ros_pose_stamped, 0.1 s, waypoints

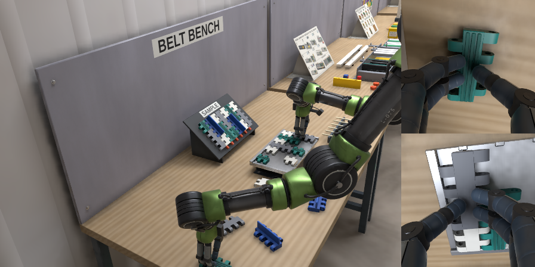R 532 -273 899, 0 0 -100, 1 100 0, 6, tips 0 -11 145, 12 12 147, -12 12 147. L 504 491 851, -1 0 -100, 6 -100 0, 8, tips 0 14 146, 12 -12 147, -12 -11 147. Base. Camera 36 1111 1641, 54 -71 -45, -82 -57 -8
right_pose: {position: {x: 0.5323, y: -0.2732, z: 0.8994}, orientation: {x: -0.007, y: -1.000, z: 0.002, w: 0.000}}
right_gripper: {position: 0.0059}
right_thumb: {thumb_x: 0.0000, thumb_y: -0.0110, thumb_z: 0.1451}
right_index: {index_x: 0.0115, index_y: 0.0120, index_z: 0.1468}
right_middle: {middle_x: -0.0115, middle_y: 0.0120, middle_z: 0.1468}
left_pose: {position: {x: 0.5037, y: 0.4907, z: 0.8511}, orientation: {x: 0.999, y: 0.032, z: -0.004, w: 0.000}}
left_gripper: {position: 0.0079}
left_thumb: {thumb_x: 0.0000, thumb_y: 0.0137, thumb_z: 0.1456}
left_index: {index_x: 0.0115, index_y: -0.0116, index_z: 0.1471}
left_middle: {middle_x: -0.0115, middle_y: -0.0110, middle_z: 0.1468}
base: {forward: 0.0000, left: 0.0000, turn_left: 0.000}

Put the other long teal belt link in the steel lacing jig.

right_pose: {position: {x: 0.5326, y: -0.2729, z: 0.8966}, orientation: {x: -0.001, y: -1.000, z: 0.003, w: 0.000}}
right_gripper: {position: 0.0000}
right_thumb: {thumb_x: 0.0000, thumb_y: -0.0105, thumb_z: 0.1441}
right_index: {index_x: 0.0115, index_y: 0.0105, index_z: 0.1453}
right_middle: {middle_x: -0.0115, middle_y: 0.0106, middle_z: 0.1453}
left_pose: {position: {x: 0.5039, y: 0.4899, z: 0.8483}, orientation: {x: 1.000, y: 0.026, z: 0.002, w: 0.001}}
left_gripper: {position: 0.0047}
left_thumb: {thumb_x: 0.0000, thumb_y: 0.0132, thumb_z: 0.1450}
left_index: {index_x: 0.0115, index_y: -0.0064, index_z: 0.1468}
left_middle: {middle_x: -0.0115, middle_y: -0.0076, middle_z: 0.1465}
base: {forward: 0.0005, left: -0.0003, turn_left: 0.000}
